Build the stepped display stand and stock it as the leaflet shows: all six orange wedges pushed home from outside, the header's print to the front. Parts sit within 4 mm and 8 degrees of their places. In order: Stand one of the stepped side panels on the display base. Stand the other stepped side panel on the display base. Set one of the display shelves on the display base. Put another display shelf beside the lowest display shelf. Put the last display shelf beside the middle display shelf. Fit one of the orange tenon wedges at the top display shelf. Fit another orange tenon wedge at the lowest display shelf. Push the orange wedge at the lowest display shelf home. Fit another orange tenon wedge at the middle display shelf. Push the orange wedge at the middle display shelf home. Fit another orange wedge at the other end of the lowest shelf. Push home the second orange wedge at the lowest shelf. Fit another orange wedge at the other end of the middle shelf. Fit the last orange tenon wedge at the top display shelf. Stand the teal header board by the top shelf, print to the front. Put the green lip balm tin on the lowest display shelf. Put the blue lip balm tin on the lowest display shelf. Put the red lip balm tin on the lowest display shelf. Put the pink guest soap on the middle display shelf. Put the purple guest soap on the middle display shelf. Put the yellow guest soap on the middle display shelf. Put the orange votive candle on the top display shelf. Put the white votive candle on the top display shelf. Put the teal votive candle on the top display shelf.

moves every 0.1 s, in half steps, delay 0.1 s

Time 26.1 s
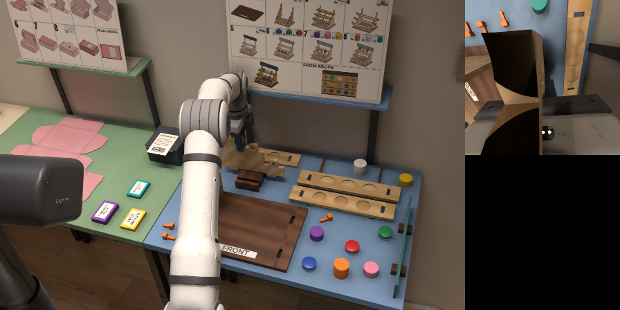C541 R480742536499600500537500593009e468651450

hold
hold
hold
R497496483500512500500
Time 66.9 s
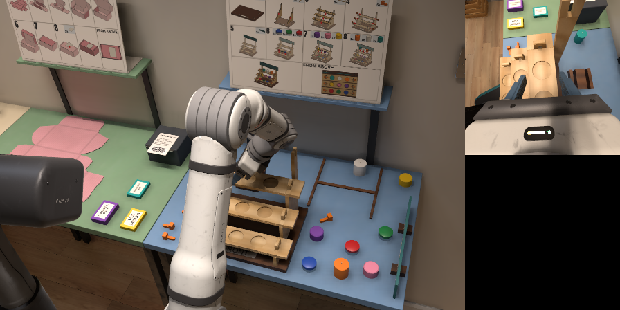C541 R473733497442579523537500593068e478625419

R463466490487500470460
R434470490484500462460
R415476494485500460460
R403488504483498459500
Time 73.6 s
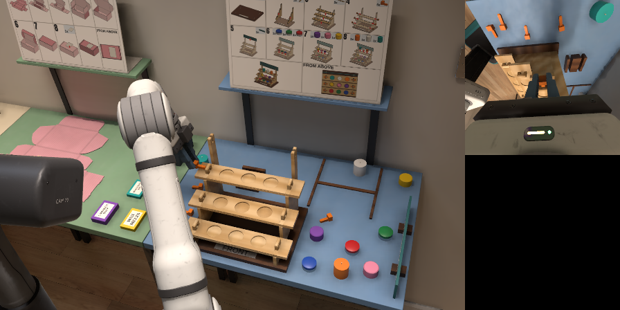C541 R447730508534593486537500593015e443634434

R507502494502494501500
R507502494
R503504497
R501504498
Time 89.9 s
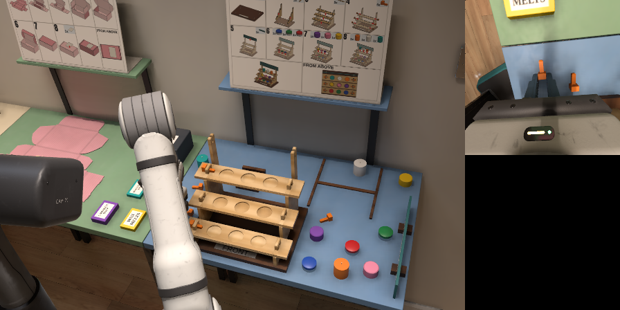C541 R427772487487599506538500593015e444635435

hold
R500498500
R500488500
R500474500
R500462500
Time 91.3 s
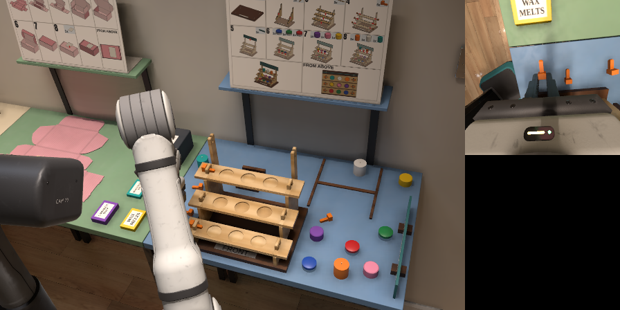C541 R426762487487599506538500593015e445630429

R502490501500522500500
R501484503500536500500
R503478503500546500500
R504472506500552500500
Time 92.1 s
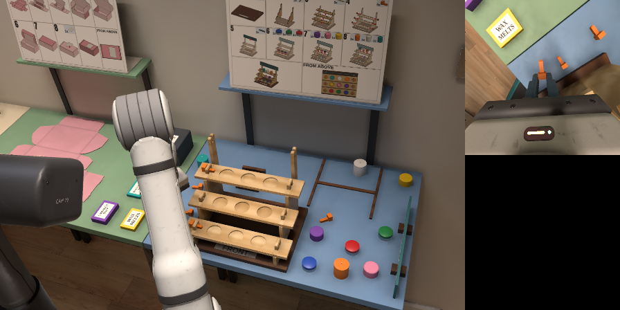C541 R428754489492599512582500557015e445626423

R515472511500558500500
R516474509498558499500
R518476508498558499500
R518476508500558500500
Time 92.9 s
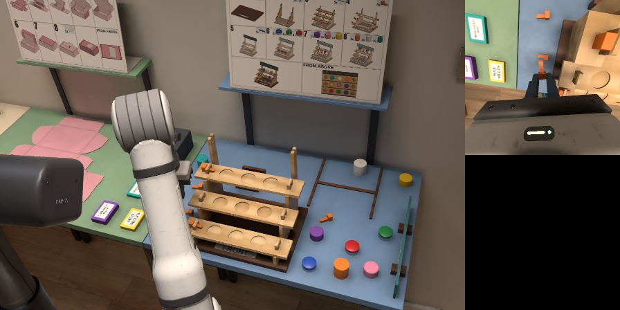C541 R435745493503599514598500480015e447623418

R514488504500558500500
R512490503500558500500
R512492503500558500500
R510494502500558500500
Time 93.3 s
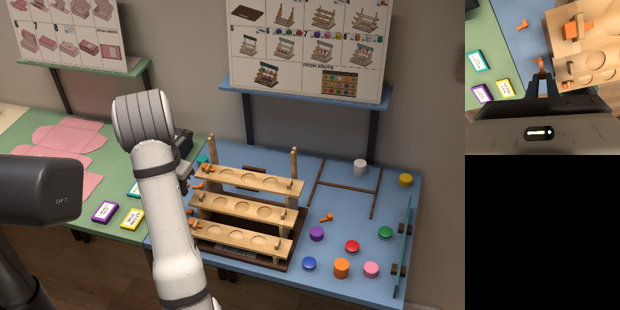C541 R437742493508599512582500443015e447623418

R506496501500558500500
R504498500500558500500
R504498500499558502500
R505500498499558502500
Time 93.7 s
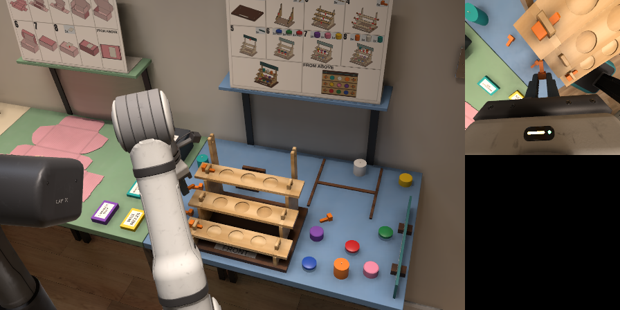C541 R439742493512599508553500415015e446623420

R505500498500558500500
R505500498501558498500
R504500500501558498500
R505502498500558500500
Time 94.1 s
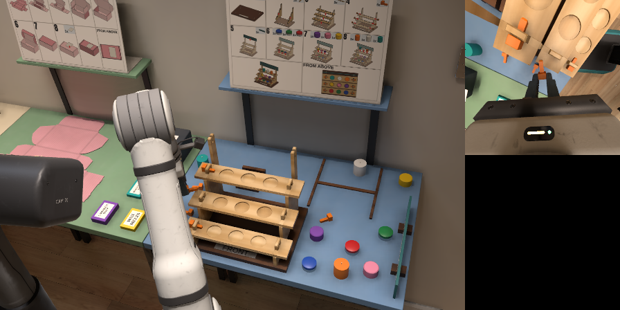C541 R440742493514599502515500401015e446624421

R503502497500556500500
R503504497500552500500
R503506497498546499500
R505506498498536499500
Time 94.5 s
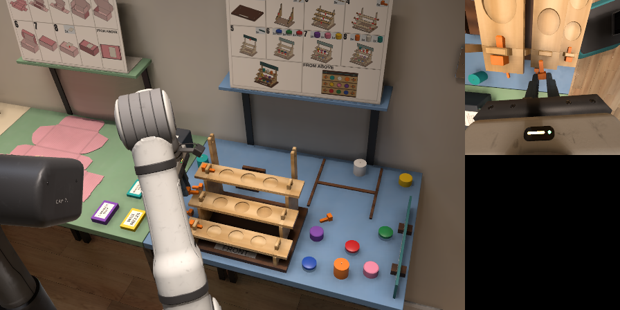C541 R440742493514599497477500403015e446626423

R503506497500524500500
hold
hold
hold
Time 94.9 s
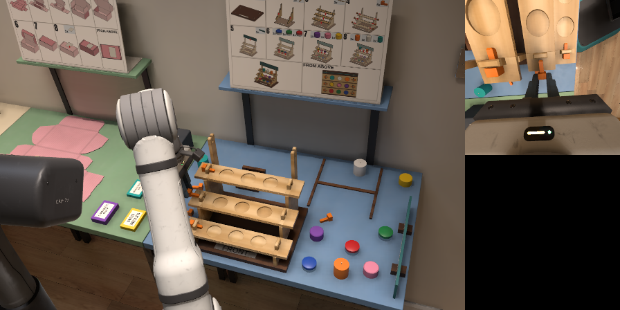C541 R441743492513599495463500407015e447627425

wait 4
R505500498501502498500
R510502498
R508504497
hold
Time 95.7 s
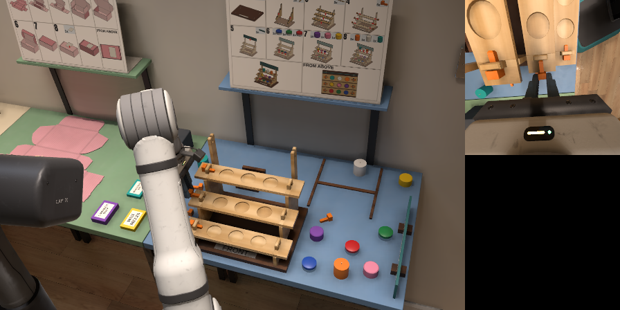C541 R442744492514599495462501407015e447626424

R503504499
R502504501500500500514
R500502500500500500506
R500500500
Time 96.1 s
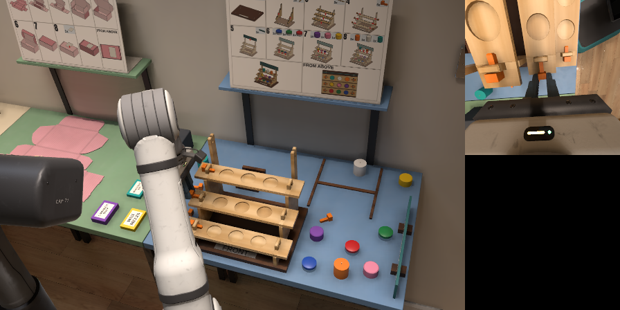C541 R442745492514599495462501407015e447627425

hold
hold
R500500500
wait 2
R492498503
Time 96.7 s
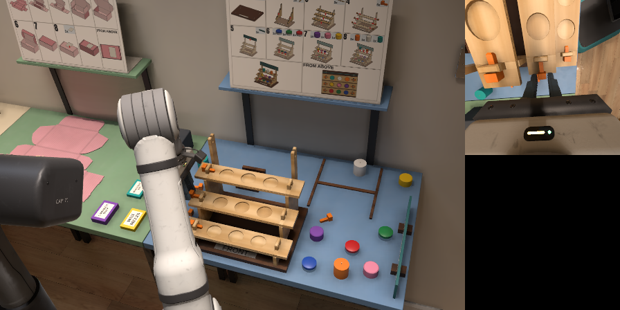C541 R442745492514599495462501407021e447627425

R484498506
R481498507
R484500506
hold
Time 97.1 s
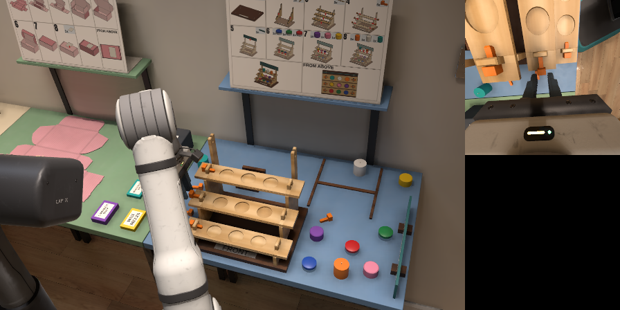C541 R440744493514599495462501407021e446627425

hold
R500498500
R500498500500500500486
hold
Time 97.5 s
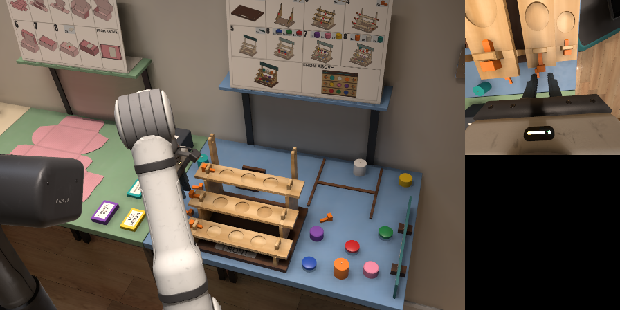C541 R439744493514599495462501407021e445627426

hold
hold
hold
hold
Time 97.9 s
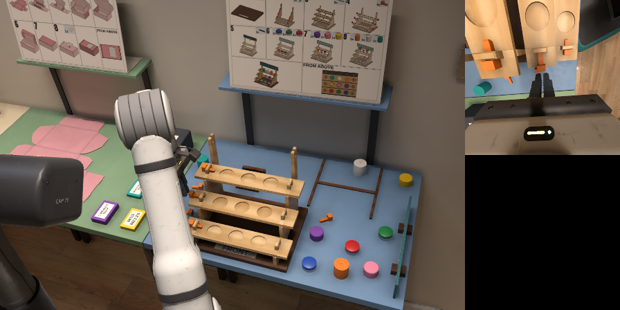C541 R439744493514599495462501407004e445627426

R505500498
R514500493
R522500490
R525500489
R522500490
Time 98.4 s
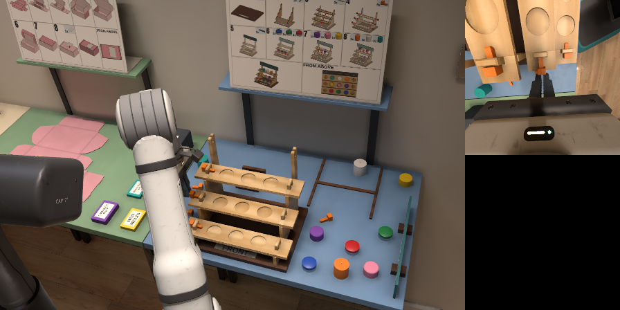C541 R441744492514599495462501407004e446627425

R519500493
R513500495
R508500497
hold
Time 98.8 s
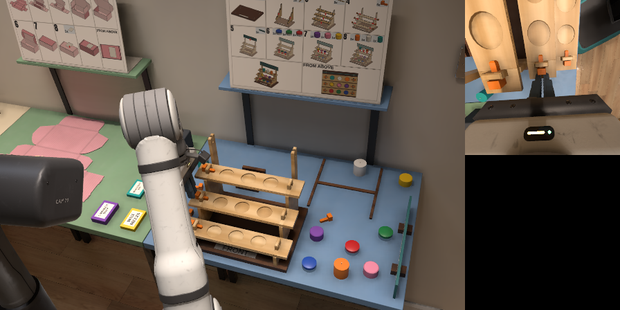C541 R445745491514599495462501407004e448626424

hold
hold
R493484501
R488470503
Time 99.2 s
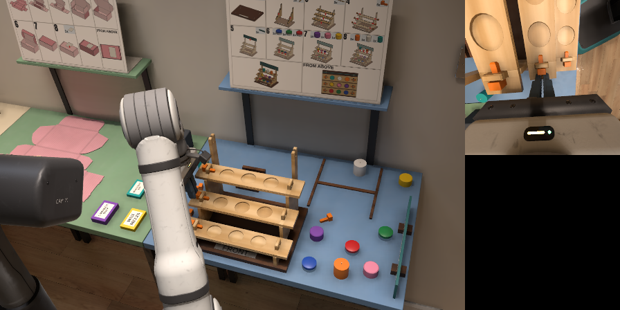C541 R445745491514599495462501407004e448626424

R488466503496500494500
R491476505494500489500
R488500512493500486500
R482526516495500487500
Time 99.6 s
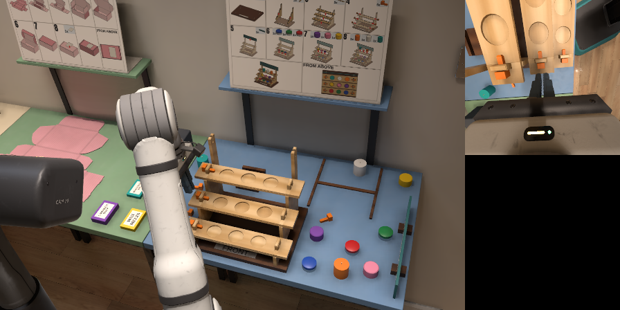C541 R443739491518598493462500407004e447625423

R477556520494498484500
R479576526493498481523
R492588523493498481500
R505586518494498484500
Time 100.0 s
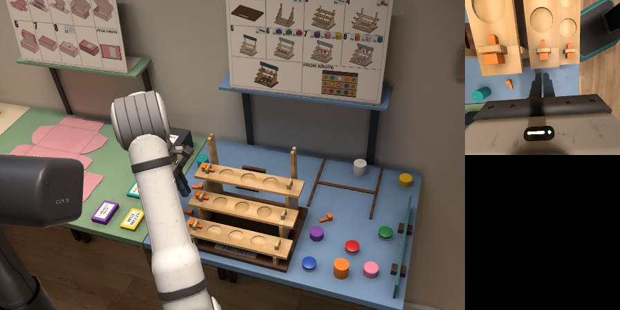C541 R439748495528595489463500407004e441633432

R511568509
R509548504
R506524501501500498500
hold
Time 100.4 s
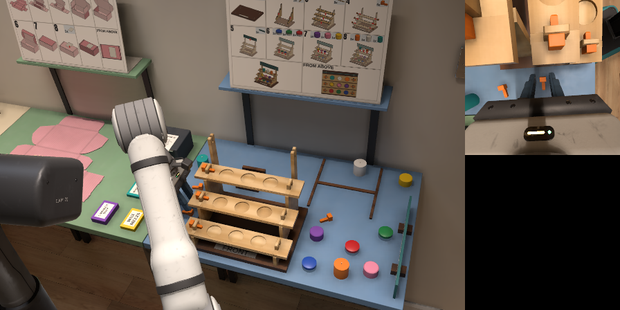C541 R441763498535593487464500407027e437643442

R499500502500500500500
R500498500
hold
hold
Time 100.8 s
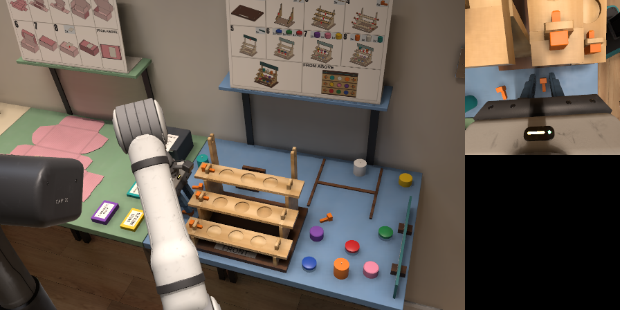C541 R441764498536592486464500407027e437644443

hold
R500510500
R500520500
R500530500
R500530500
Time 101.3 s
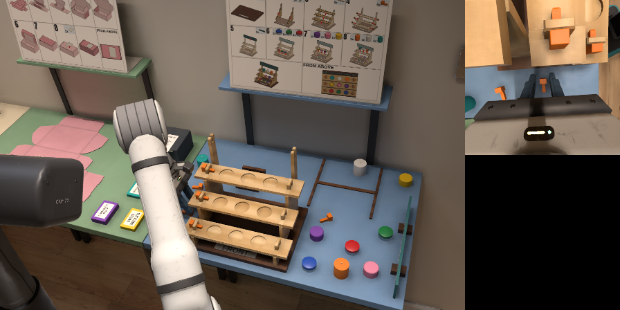C541 R441766498536592486464500407027e437645443

R500524500
R500516500
R500508500
hold
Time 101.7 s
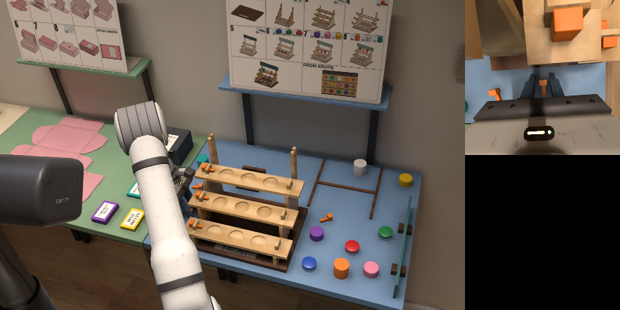C541 R441771498536592486464500407027e436647446

R500500500
R500500500500500500473
hold
hold
hold
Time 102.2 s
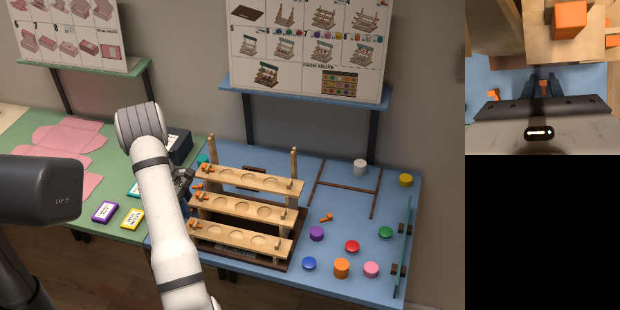C541 R441771498536592486464500407022e436648446

hold
hold
R501492498
R500480500
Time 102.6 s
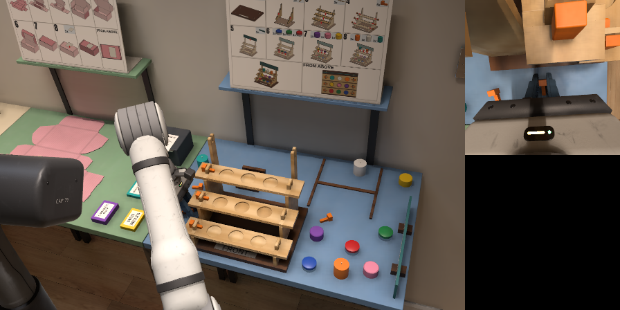C541 R441771498536592486464500407015e436648446

R500468500
R500460500
R500462500
R500470500
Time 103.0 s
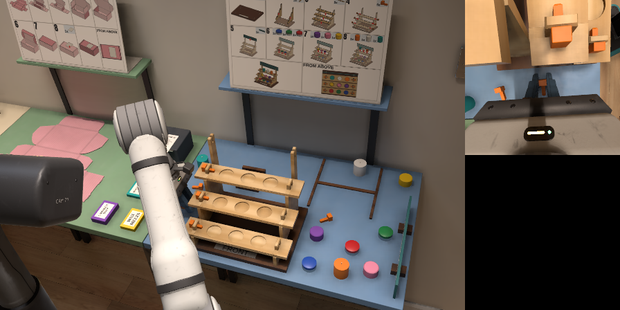C541 R441765498536592487464500407015e437645444

R500484500
hold
hold
hold
R498480499
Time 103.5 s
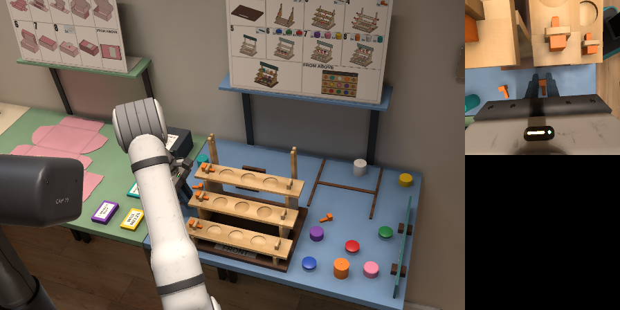C541 R441762498536592486464500407015e438643442

R497456497499500497500
R495428491
R495414482499502497500
R500412471
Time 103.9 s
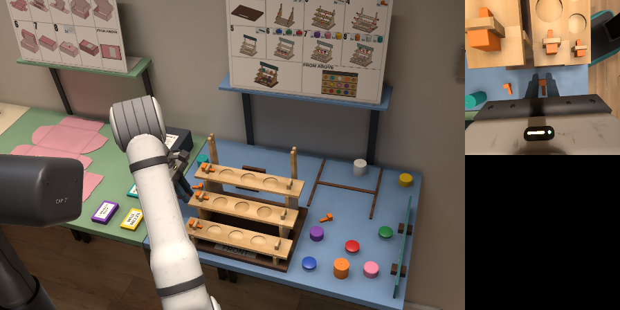C541 R440752497537592486464500407015e438639438

R514422460
R538440447499500502500
R562454438
R579468433
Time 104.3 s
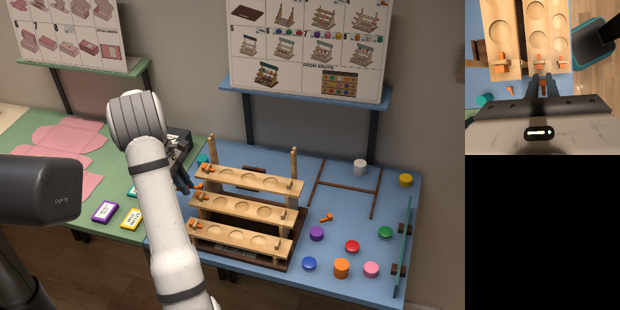C541 R445738488536592486463500407015e441629427

R586478434500500500500
R590490434
R592496434
R593500437
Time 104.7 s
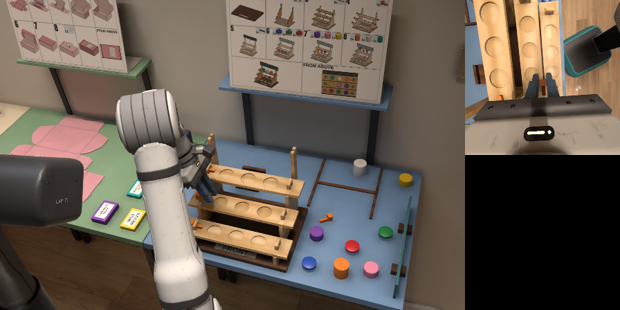C541 R462734475536592486463500407015e450620414

R592504439
R594508440
R594514440
R594520440
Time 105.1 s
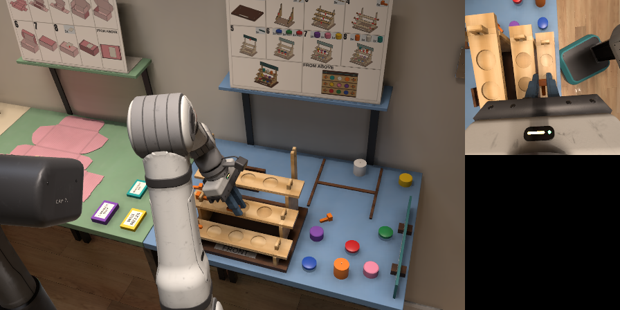C541 R481735463536592486463500407015e457616405

R593526441
R592536448
R589546455
R579558466
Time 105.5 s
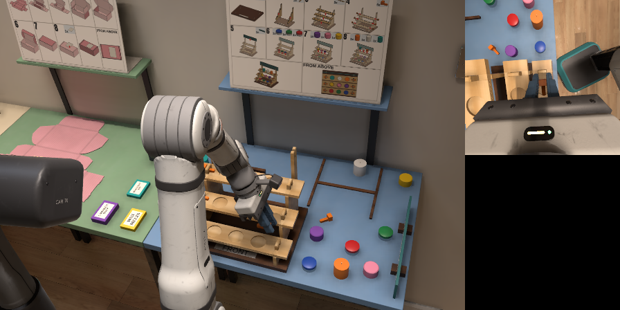C541 R500741451535592486463500407015e464615402

R567562478
R544558490
R521546498502500501500
R505526503
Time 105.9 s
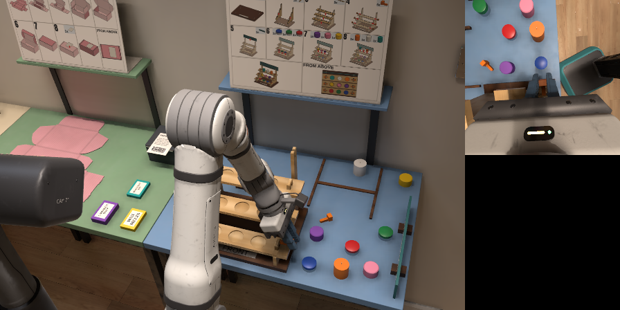C541 R512753447536592486463500407015e472619409

hold
hold
R500500500
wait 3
R493502501
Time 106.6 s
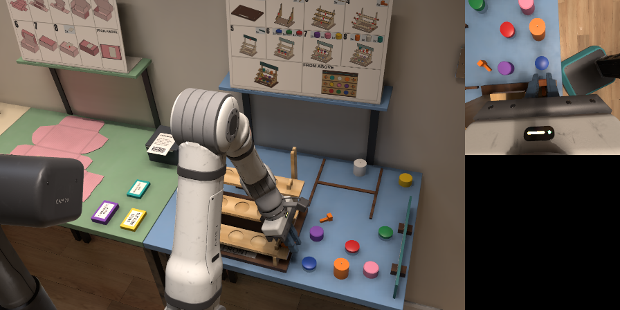C541 R512755448535593486463500407015e474620412

R488502503
R488504503
R495504502
R497506501
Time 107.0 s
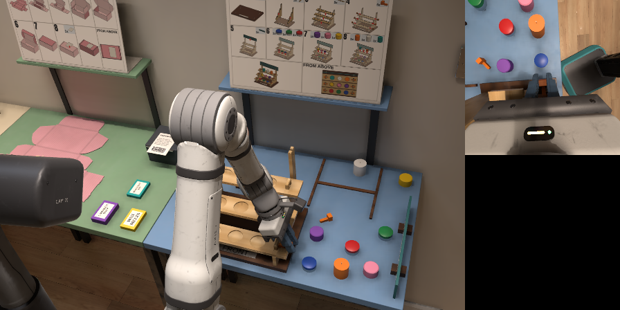C541 R510756448535593486463500407015e473621412

R500504500500500500514
R500502500500500500506
hold
hold
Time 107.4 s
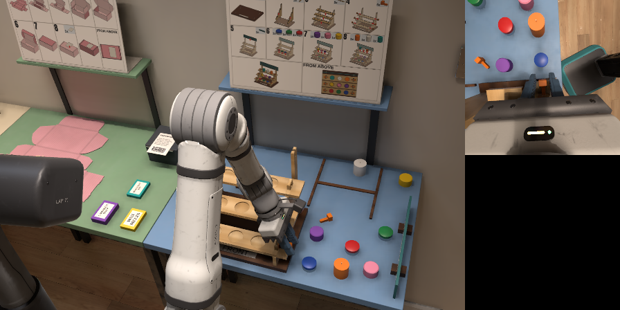C541 R510756448535593486463500407021e473621413

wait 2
R508500497
R517500492
R519498491
R514498493
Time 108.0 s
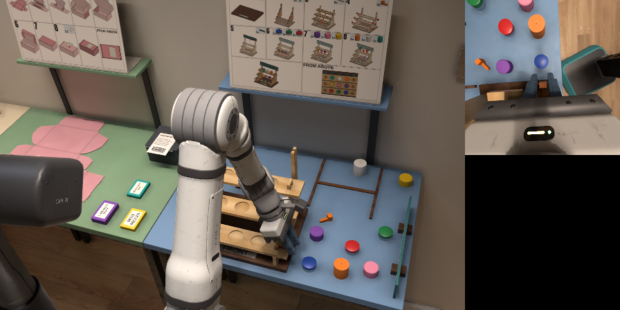C541 R512756448535593486463500407021e474621413

R508498497
hold
hold
R500500500500500500486
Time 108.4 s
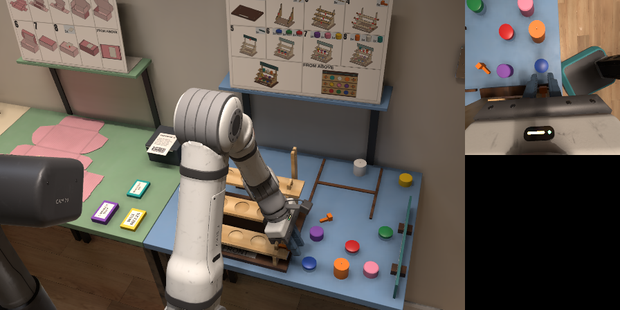C541 R514756447535593486463500407021e475621412

hold
hold
hold
hold
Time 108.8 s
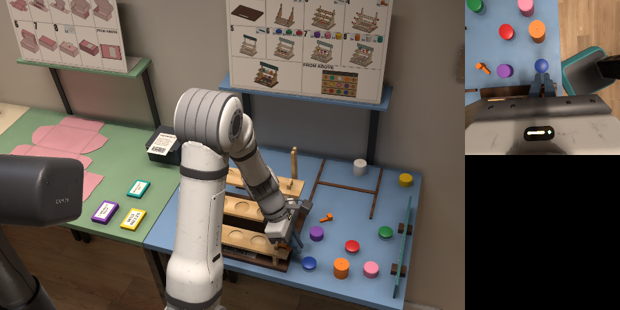C541 R514756447535593486463500407004e475621412

hold
R497500501
R489500504
R481500507
R477500507
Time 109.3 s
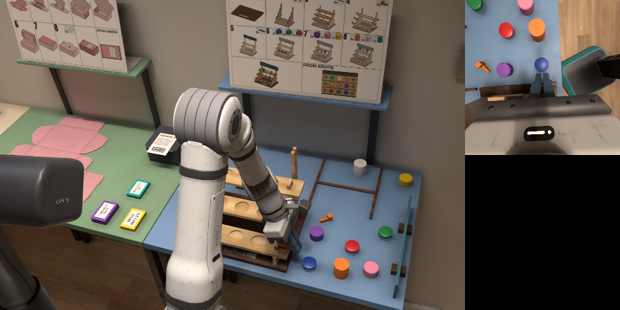C541 R512756447535593486463500407004e475621413

R477500507
R481500509
R485500509
R491500505
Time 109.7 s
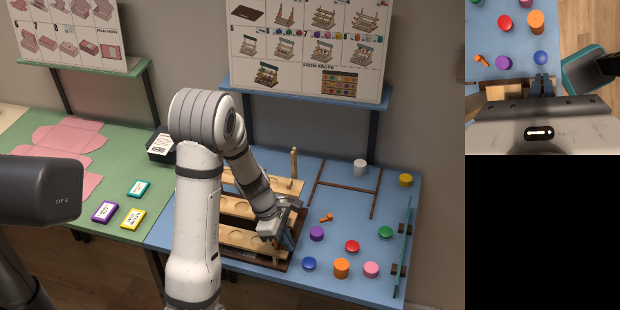C541 R508756449535593486463500407004e472621413

hold
hold
R505486498
R508470497
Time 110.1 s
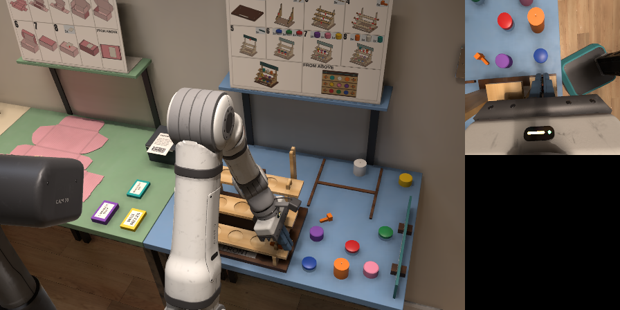C541 R507756449535593486463500407004e472621414

R497458501
R478456510
R450450523
R430446532
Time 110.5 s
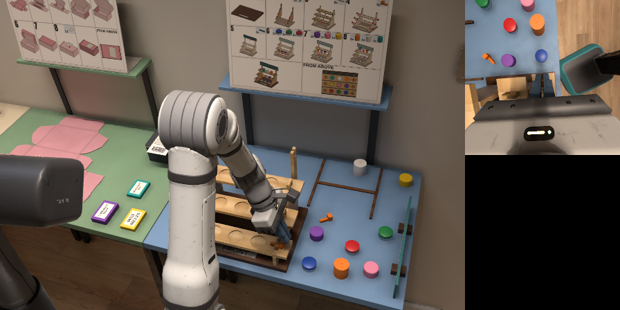C541 R505748450535593486463500407004e469618408

R414448538500498500500
R408454541501498503523
R403462543500498504500
R402470545500498504500
